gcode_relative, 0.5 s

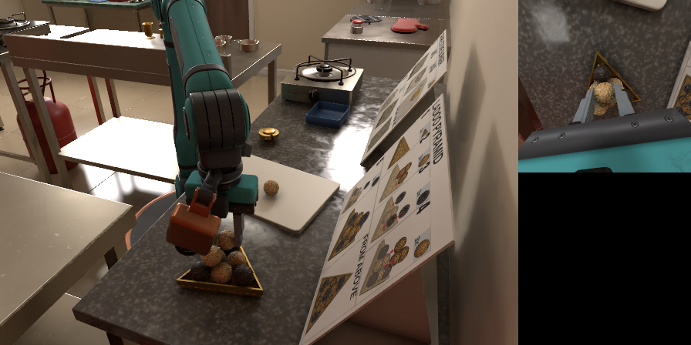R 622 9 69, 0 0 -100, 40 92 0, 34. Camera 1147 -57 528, -82 20 -53, 25 97 -2

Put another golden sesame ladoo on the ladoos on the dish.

G91 G1 X-0.3 Y0.4 Z-7.7 A0.0 B0.0 C0.0 S30.3
